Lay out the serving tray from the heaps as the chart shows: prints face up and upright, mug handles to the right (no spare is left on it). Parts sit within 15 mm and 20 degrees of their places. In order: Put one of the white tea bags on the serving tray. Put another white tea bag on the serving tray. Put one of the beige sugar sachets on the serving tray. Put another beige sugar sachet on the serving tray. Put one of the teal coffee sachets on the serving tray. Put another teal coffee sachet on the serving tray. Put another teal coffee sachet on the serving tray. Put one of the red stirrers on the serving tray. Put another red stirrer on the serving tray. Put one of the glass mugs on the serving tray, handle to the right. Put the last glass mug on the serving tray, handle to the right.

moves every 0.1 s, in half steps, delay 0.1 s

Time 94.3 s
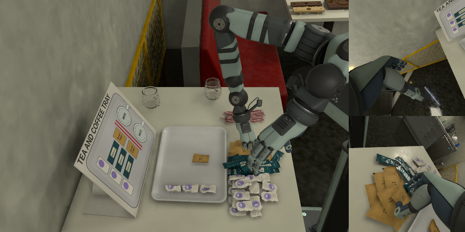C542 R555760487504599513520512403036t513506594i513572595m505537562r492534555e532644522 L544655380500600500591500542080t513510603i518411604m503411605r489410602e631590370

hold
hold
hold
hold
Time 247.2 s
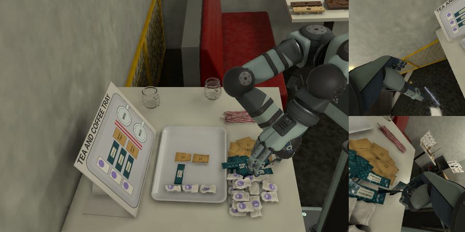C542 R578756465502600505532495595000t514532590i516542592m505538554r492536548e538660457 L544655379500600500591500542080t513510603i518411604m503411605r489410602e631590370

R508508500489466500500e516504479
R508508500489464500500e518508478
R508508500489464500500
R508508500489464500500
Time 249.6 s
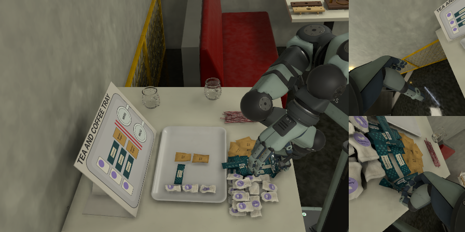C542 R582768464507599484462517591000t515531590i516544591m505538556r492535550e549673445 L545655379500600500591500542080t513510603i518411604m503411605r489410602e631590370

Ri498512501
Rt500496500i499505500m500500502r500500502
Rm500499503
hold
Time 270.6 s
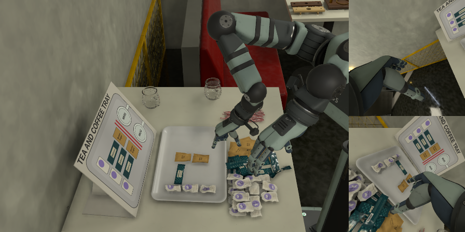C542 R531737468511599499401511506055t512494604i513586605m505536561r492534554e529636496 L544655379500600500591500542080t513510603i518411604m503411605r489410602e631590370

Rr500500501
Rt500499500
Rt500504501i500499500
R503510500501496499500t500509501i500496501
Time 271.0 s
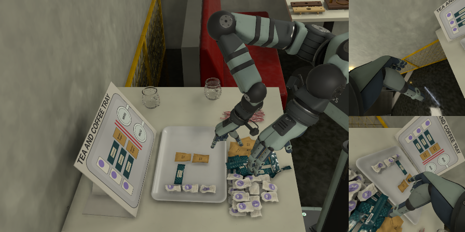C542 R531737468511599499401511506061t513489603i513589604m505536562r492534556e529636496 L544655379500600500591500542080t513510603i518411604m503411605r489410602e631590370

R501526499502490493500t500512501i500493501
R501544499500486489500t500511501i500491501
R499556499500482486500i500489501
R499558499500482486500i500489500
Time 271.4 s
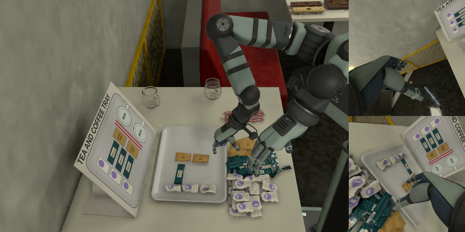C542 R531745467517599501401517498044t513502606i513581605m505536562r492534556e528640501 L544655379500600500591500542080t513510603i518411604m503411605r489410602e631590370

R501556499499482487500t500503498i500489500e498544538
R503548497500488492500t500506499i500489500e499538523
R503536500t500509499i500489500e497534506
R503522500t500510500i500495500e499522501
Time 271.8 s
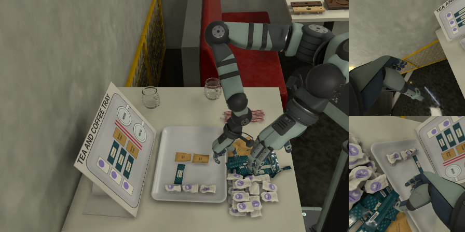C542 R531756467524597504404525488032t513507605i513567605m505536562r492534556e527650508 L544655380500600500591500542080t513510603i518411604m503411605r489410602e631590370

R503510500t500510500i500495500e499510499
Rt500502500i500496500
R503500500t500498500i499500500
Rt499500500i500499500
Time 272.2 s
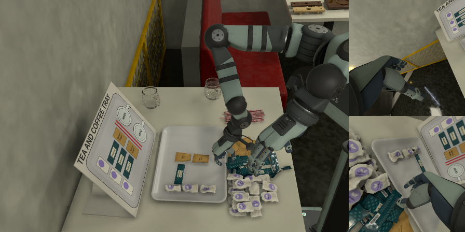C542 R531759467524597504404524488020t513515604i513561605m505536562r492534556e527652507 L544655380500600500591500542080t513510603i518411604m503411605r489410602e631590370

Rt500501500i500499500
Rt500501500i500499500
R501504499499500501500t500503500
R501514499t500504500i500497500
R501518501500500503500t500501500i500501500
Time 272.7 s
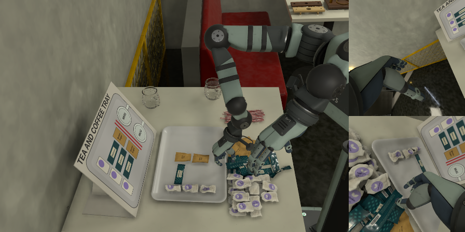C542 R531760467524597503404524487020t513516605i513560605m505536562r492534556e527653507 L544655380500600500591500542080t513510603i518411604m503411605r489410602e631590370

R501516501t500501500i500501500
R503514500
R503512500i500499500
R500506500t500501500
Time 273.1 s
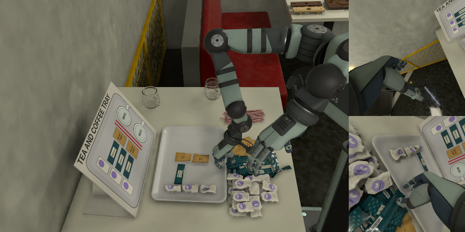C542 R531763467523597503404523488019t513517605i513561605m505536562r492534556e527656506 L544655380500600500591500542080t513510603i518411604m503411605r489410602e631590370

R499502499502500496500t500506499i500494499m500500499r500500499
R496502498500500492500t500510498i501490498m500500497r500500497
R493500498500500492500t500511498i501490498
R493500498502500490500i501492498m500500497
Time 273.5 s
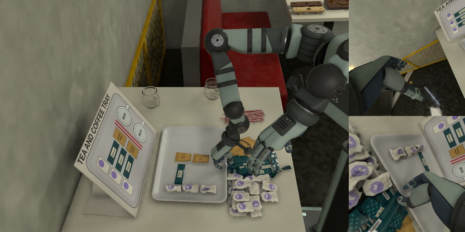C542 R530764467526596504404527487009t513523603i513555604m505536560r492534554e527656507 L544655380500600500591500542080t513510603i518411604m503411605r489410602e631590370

R493498498502500490500t501507499i501494499m500500497r500500498
R494498500502500493500t501508498i501495499r500500498
Rm500500497r500500498
Rt499495501i498508502m500500502r500500504
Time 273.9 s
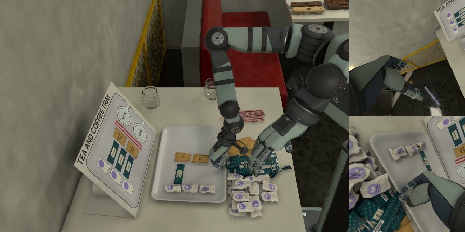C542 R529764467532595505406533488001t513528603i514547603m505536557r492534551e527655507 L545655380500600500591500542080t513510603i518411604m503411605r489410602e631590370

R500500500t499493502i498511503m500500503
Rt499492502i498512503
Rt499496501i499504501m500500502
R503498500t500500501i500499500m500500502
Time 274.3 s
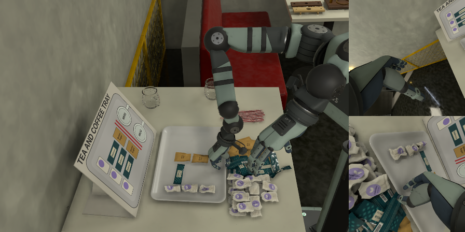C542 R528764467532595505406532488012t513522604i513558606m505536560r492534555e527655507 L544655380500600500591500542080t513510603i518411604m503411605r489410602e631590370

Rt500501500
Rt500502500m500500502
hold
Rm500501501
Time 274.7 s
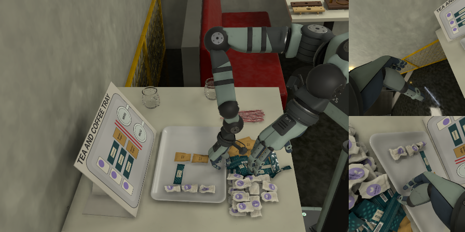C542 R528764467532595505406532488011t512523605i513556606m506536561r492534556e527655507 L544655380500600500591500542080t513510603i518411604m503411605r489410602e631590370

hold
hold
hold
hold
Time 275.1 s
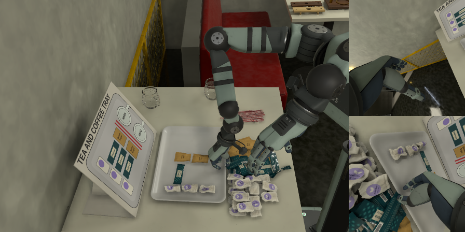C542 R528764467532595505406532488011t512523605i513556606m506537562r492534556e527655507 L544655380500600500591500542080t513510603i518411604m503411605r489410602e631590370

hold
hold
hold
hold
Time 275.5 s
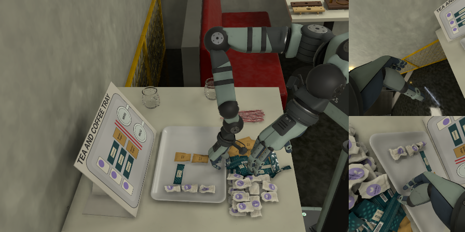C542 R528764467532595505406532488011t512523605i513556606m506537562r492534556e527655507 L544655380500600500591500542080t513510603i518411604m503411605r489410602e631590370

hold
hold
hold
hold
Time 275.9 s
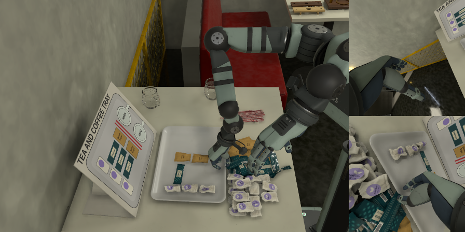C542 R528764467532595505406532488011t512523605i513556606m506537562r492534556e527655507 L544655380500600500591500542080t513510603i518411604m503411605r489410602e631590370

hold
hold
hold
hold
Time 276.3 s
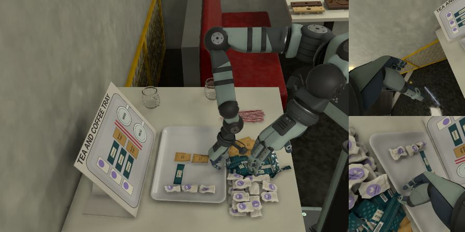C542 R528764467532595505406532488011t512523605i513556606m506537562r492534556e527655507 L544655380500600500591500542080t513510603i518411604m503411605r489410602e631590370

hold
hold
hold
hold
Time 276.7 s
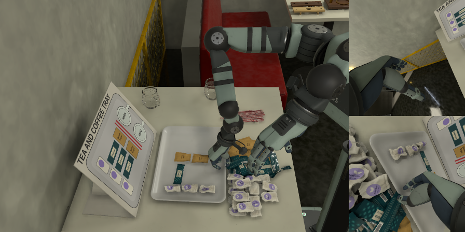C542 R528764467532595505406532488011t512523605i513556606m506537562r492534556e527655507 L544655380500600500591500542080t513510603i518411604m503411605r489410602e631590370

hold
hold
hold
hold
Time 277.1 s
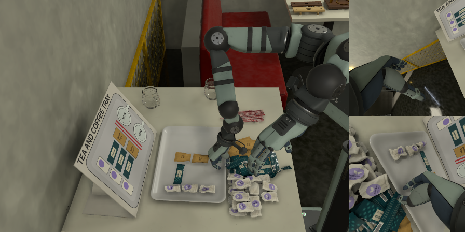C542 R528764467532595505406532488011t512523605i513556606m506537562r492534556e527655507 L544655380500600500591500542080t513510603i518411604m503411605r489410602e631590370

hold
hold
hold
hold
